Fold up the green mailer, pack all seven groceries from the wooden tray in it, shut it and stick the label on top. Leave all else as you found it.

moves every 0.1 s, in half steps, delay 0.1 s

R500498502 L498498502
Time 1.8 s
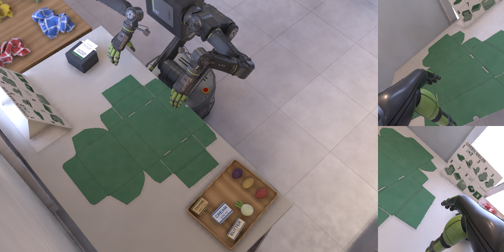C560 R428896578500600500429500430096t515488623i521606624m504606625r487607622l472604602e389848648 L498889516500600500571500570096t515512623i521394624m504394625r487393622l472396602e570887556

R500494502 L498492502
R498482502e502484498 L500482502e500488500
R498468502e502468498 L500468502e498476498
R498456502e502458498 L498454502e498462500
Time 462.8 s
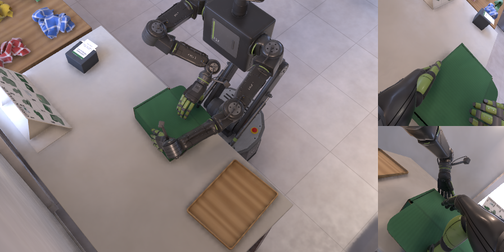C560 R510901502477592469444461427096t514491622i521606624m504607626r487607621l472604602e469836561 L487903477541552575582443494026t555396575i526360601m505350606r483355598l460377585e550861479

R496516501487500510500e503534493
R494516499485500510500e505534493 L501498504i500499498
R491516497485500510500t503500500e501532496 Li500500499
R489512496487500510500e500530498
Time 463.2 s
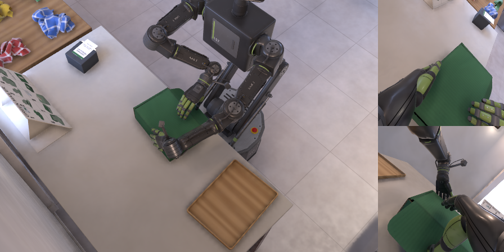C560 R509903502471588461447452430096t514491622i521606624m504607626r487607621l472604602e470842560 L487902477541552575582443494027t555396575i526359600m505350606r483355598l460377585e551861478

R487510492489500508500t504500501e494528503 Li501498497
R484506490491500505500e493522505
R487504492493500505500e493522507 Li501497496
R491502495t503504501e495518505 Li500497495
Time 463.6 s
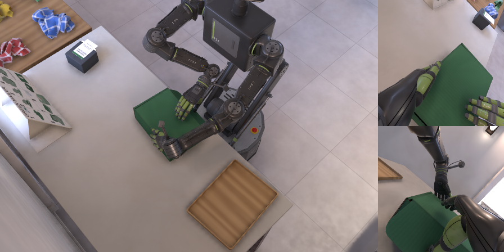C560 R506905500468584457450446432096t516487622i521606624m504607626r487607621l472604602e469847560 L487903477541552575582443494026t555396575i527359601m505350606r483355598l460377585e551861478

R493502497 Li500496495
Rt501505501 Li500497495
Rt500504501 Li500497495m500497496
Rt499504501 Li501498495m500497496
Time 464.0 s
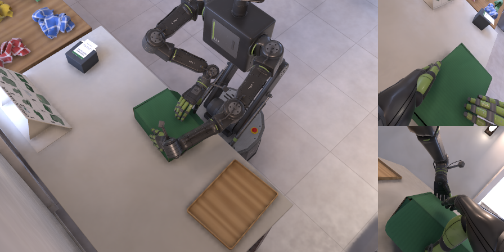C560 R506905500467584456450445433096t518489622i521606624m504607626r487607621l472604602e468849561 L487903477541552575582443495028t555396575i526357598m505349606r483355598l460377585e551861478

Rt498504501 Li501497494
Li501498495m500497495
Rt497504501 Li501497494m500497495
Li501498496m500497494
Li500499497
Lm500498497
Rt497504500 Li500500499m500499500
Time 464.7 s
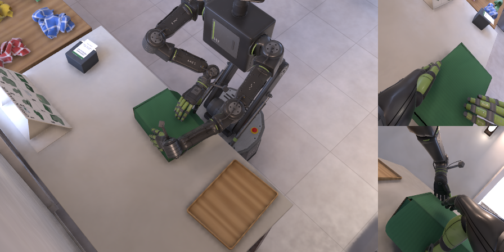C560 R506905500467584456450445433096t517489622i521606624m504607626r487607621l472604602e468849561 L487903477541552575582443494030t555396575i527356596m505347601r483355598l460377585e551861478

R495500497 Li500500499m500501502
R493502493e497516505
R488498490t497504501e491520509 Li500499498
R484494490e490516512
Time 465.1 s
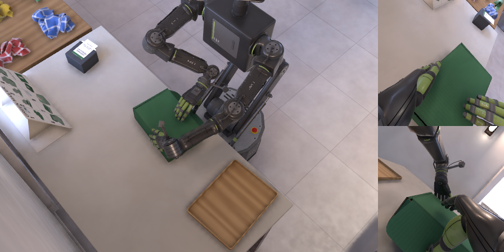C560 R506905499467584456450445433096t516489622i521606624m504607626r487607621l472604602e468850561 L487903477541552575582444495029t555396575i527356597m505347602r483355598l460377585e551861478

R484490490496502503500 Li501500498
R484486490 Li501500498
R487484492 Li501500498
R487482494t497507501 Li501499496
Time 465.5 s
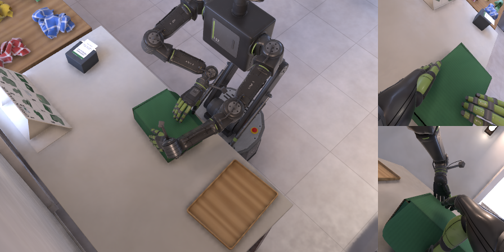C560 R504904497467584456450445433096t516486621i521606624m504607626r487607621l472604602e466851563 L487903477540552575582444495030t555396575i526355596m505347602r483355598l460377585e550860479

R487484494
R489482494 Li501498495
R489482496t497505501 Li500501501r500501501
R489482496 Li500502504l501501502
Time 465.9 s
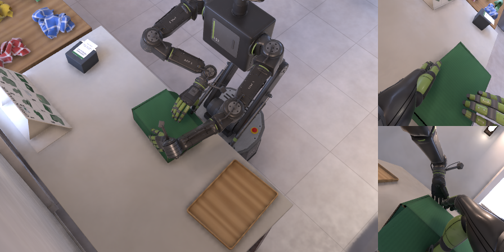C560 R502901496467584456450445433096t515488622i521606624m504607626r487607621l472604602e465850564 L487903477541552575582444495030t555396575i527354592m505347602r483355597l460376584e550860479

R490484498
R492488499 Li500502503r499500499
Li500501502
R496496501 Lr500500499l500501501
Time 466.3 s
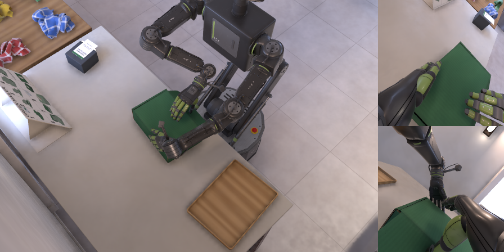C560 R501898495467583456449445434096t515488622i521606624m504607626r487607621l472604602e464848564 L487903476541552575582444494030t555396575i527356595m505347602r483356598l460376584e550860479

Li499501502
Rt498505501 Li499502502
Ll500501502
Ll501502502
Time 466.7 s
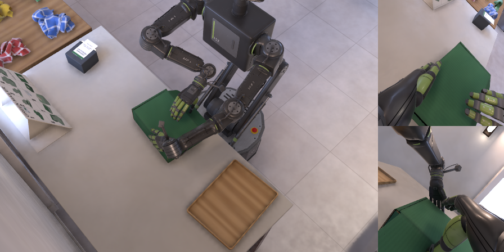C560 R501898495467583456450445434096t514489622i521606624m504607626r487607621l472604602e464848564 L487903477541552575583444494030t555396575i527355595m505347602r482356597l460377585e550860479

Li500502503l501501502
Rt499504501 L503498506i500502503l501500500
Ll501501501
Li500502502l501504504
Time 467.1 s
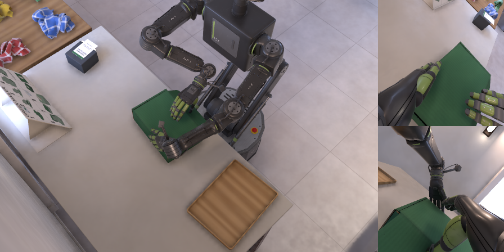C560 R501897495467583456449445434096t514489622i521606624m504607626r487607621l472604602e464848564 L487903476541552575583444495030t555396575i527356596m505347602r482356597l460376584e550860479

Li500501501l500502501
Rt500504500
R498496502500500500500 Li500501501l500500498
R503488508 Ll500500498
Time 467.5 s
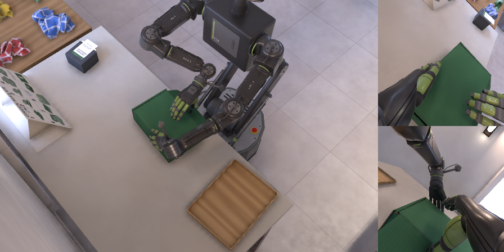C560 R501897495467584456449445433096t514488622i521606624m504607626r487607621l472604602e464848564 L486903476541553575583444495029t555396575i526357597m505347602r482356597l460379587e550860479

R510478511502498498500 Ll500500498
R514470510505498495500t501500501e498476502 Li501500500l500499497
R512466510507498495500t501497501 Li500499499l500498496
R509464509507498495500t501496501 Ll500498494
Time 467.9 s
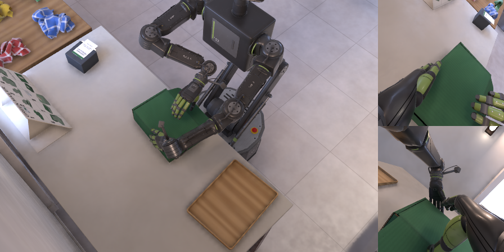C560 R503894497469586459449448432096t514492622i521606624m504607626r487607621l472604602e464845565 L487903477541552575582444494029t555396575i526358598m505347602r482356597l460379588e551860478

R505462507509500493500 Ll500497494
R503460504509500493500 Ll500498496
R502460502509500493500 Ll500499500
R500460500509500493500 Ll500500501
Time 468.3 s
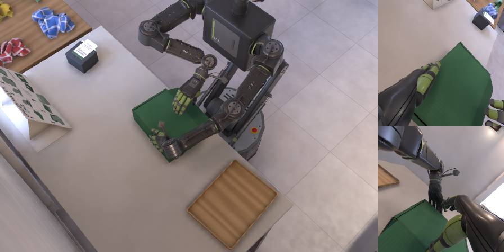C560 R505886498474589464447455428096t515488623i521606624m504607626r487607621l472604602e463841566 L487903477541552575582443494029t555396575i526357597m505347602r482356597l460377583e551860479

R500460500509500493500e497474509 Ll500501503
R500460500509500495500
R502460502509500495500 Ll500501501
R502460502509500493500 Ll500500499
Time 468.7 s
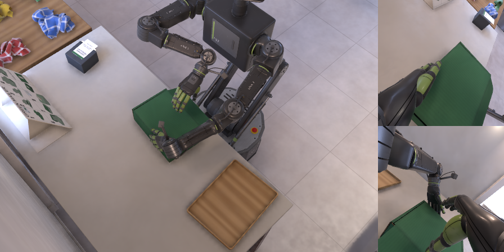C560 R505878498478593471445464425096t515488623i521606624m504607626r487607621l472604602e462835568 L487903477541552575582443494029t555396575i526357597m505347602r482356597l460376585e551860478

R507464507509500493500
R512466510509500493500 Ll500499499
R514474512509500493500
R512486510 Ll499498497
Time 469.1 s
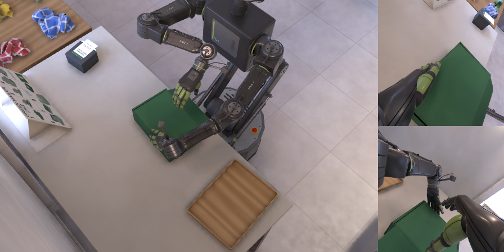C560 R506871499483596477443472423096t515488623i521606624m504607626r487607621l472604602e462832568 L487903477541552575582443494029t555396575i526357597m505347602r482356597l460378587e551860478

R507494507504500497500 Ll499498497
R503496504
Ll500499498
hold
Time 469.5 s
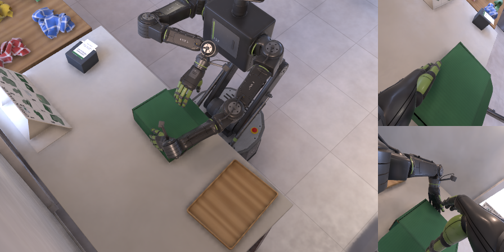C560 R508869500486597481442476422096t515488623i521606624m504607626r487607621l472604602e463831568 L487903477541552575582443494029t555396575i526357597m505347602r482356597l460378586e551860478

hold
R509514509493498505500 Ll500499498
R517534516487496508500
R524552523482494513500e504520489 Ll500498497
R526562524478494516500e511524482
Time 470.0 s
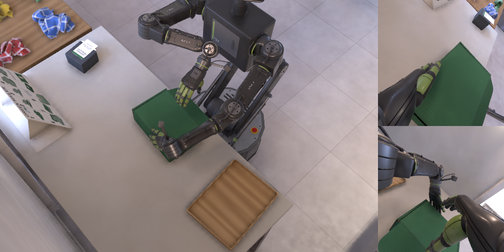C560 R510873501483596476444471422096t515488623i521606624m504607626r487607621l472604602e463833567 L487903477541552575582443494029t555396575i526357597m505347602r482356597l461379587e551860478

R528568526478492516500e517532477 Ll499498496
R528568526478492514500e520542475 Ll499498496
R524568525478492514500e520568475 Ll499498496
R522570523478492516500e517588481 Ll500498496e495496505
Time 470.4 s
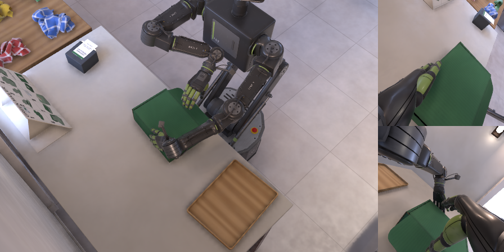C560 R515887505475588460453452426096t515488623i521606624m504607626r487607621l472604602e467839562 L487903477541552575582443494029t555396575i526357597m505347602r482356597l460378587e551861478

R512572514478492514500e511592494 Ll500498495
R503574504481494511500e503592508 Ll500500498
R497550496485496508500e499572516 Ll500500499
R495532497491498505500e495552519 Ll500500501
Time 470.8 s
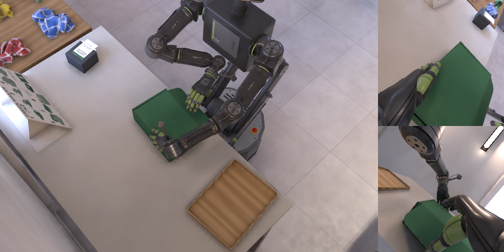C560 R518902507469578445462437432096t515488623i521606624m504607626r488607621l472604602e470859560 L487903477541552575582443494029t555396575i526356597m505347602r483356597l460377584e551861478

R493518497494498503500e491532518
R489506496e488518516
R487498494e484510517
R487492492498500500500e484508517
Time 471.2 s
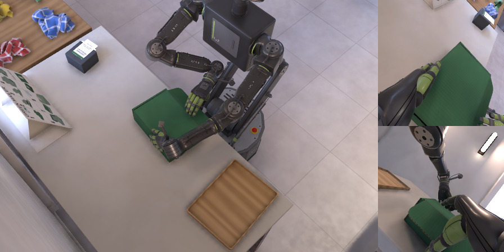C560 R516907506468574441465433435096t515488623i521606624m504607626r488607621l472604602e468867564 L487903477541552575582443494029t555396575i526356597m505347602r483356597l460377585e550860479

R487486492e486506514
R487482494496500501500e488504512
R489480494e488502512
R489478494496500503500t498503501e490502514
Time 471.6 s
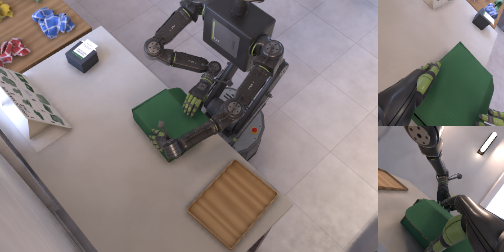C560 R514905504468573440465432436096t517485622i521606624m504607626r488607621l472604602e466868567 L487903477541552575582443494030t555396575i526356596m505347602r483356597l460377585e551861478

R487480494t498505501e490502514 Li501501501
R485480494t497506502e488502514
R487480494t497507502e488504514 Li501502502
R487480494e488502514 Li501503503
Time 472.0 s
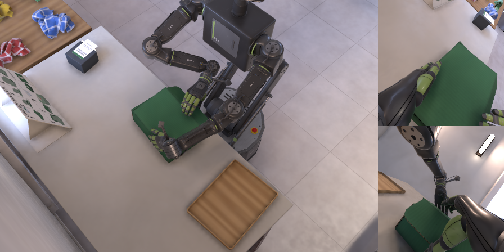C560 R511901502467572439465431436096t517485622i521606624m504607626r488607621l472604602e464869569 L487903477541552575582443495030t555396575i527355595m505347602r483356597l460377585e550860479

R485480494t497508502
R485480492t496508502 Li501503504
R485480492500500500500
R485480492 Li501504504
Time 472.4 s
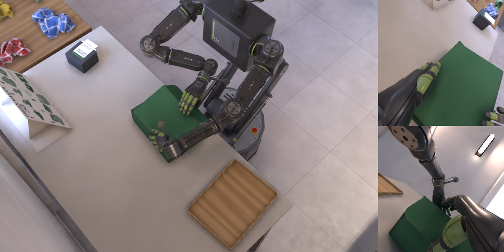C560 R509897501467573439465431436096t516487622i521606624m504607626r488607621l472604602e462869571 L487903477541552575582443495030t555396575i527355595m505347602r482356597l460376585e550860479

R484482490502500500500 Li501504505
R482484491t496507502 Li501504505
R485486492502500500500 Li501505505
R489490496 Li501504505
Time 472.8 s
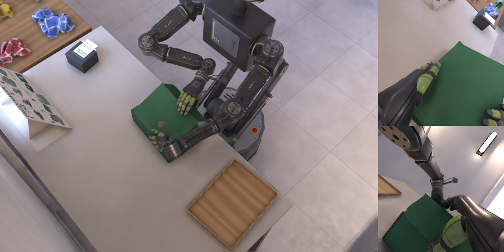C560 R507894499468574441465433435096t515488623i521606624m504607626r488607621l472604602e460866572 L486903476540552575582444495030t555396575i527355595m505347602r482356597l460377585e550860479

Li501504505
R496496501t498505501 Li501505505
Rt498504501
hold
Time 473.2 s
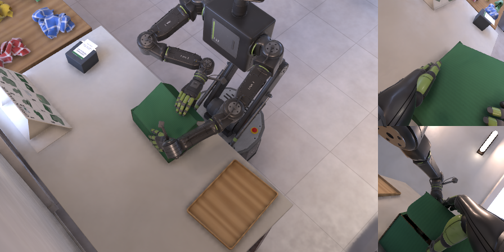C560 R505893498468574441464433435096t514490624i521606624m504607626r488607621l472604602e459865573 L486903476540552575582444495030t555396575i527355596m505347602r483356597l460377585e550860478

Rt498503500 Li501505505l499501500
Rt498503500 Li501505506
R498498500 Li501506506
R496498499500500500500t498501500 Ll500502501
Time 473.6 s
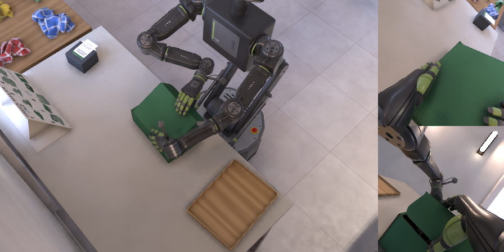C560 R505893498468574441464433435096t515491624i521606624m504607626r488607621l472604602e459865573 L486903476540552575582444495030t555396575i527356596m505347602r482356597l460377585e550860478

R493498495502500500500 Ll501500501
R487498492504500499500t499501500 Li500506507l501500501
R484498490t499503501
R482498491502500498500t499504501e489486510
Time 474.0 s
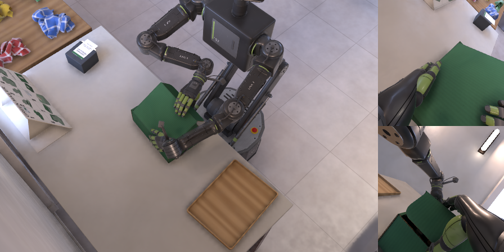C560 R504893497469576443464435434096t515488623i521606624m504607626r488607621l472604602e459865573 L486903476540552575582444495029t555396575i527356596m505347602r482356597l460377585e551860478

R482498489504498497500t498505501
R484498488504498497500t498506501
R484498490504500497500
R487496494t498503500
